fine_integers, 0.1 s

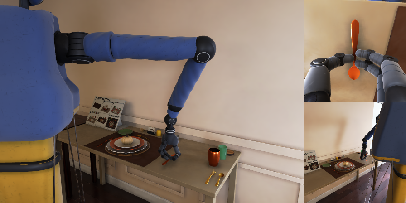R 278 -692 32, 2 1 -100, 61 79 2, 1, tips 0 -14 158, 15 10 159, -15 10 159. Base. Camera -981 -546 676, 98 -3 -21, -3 -100 0
27754,-69154,3158,10171,29581,274,141,0,-1412,15795,1517,994,15941,-1517,964,15950,0,0,0

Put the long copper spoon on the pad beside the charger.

31064,-65029,3302,10158,29541,708,0,0,-1294,15714,1517,876,15900,-1517,779,15847,-5,1,0
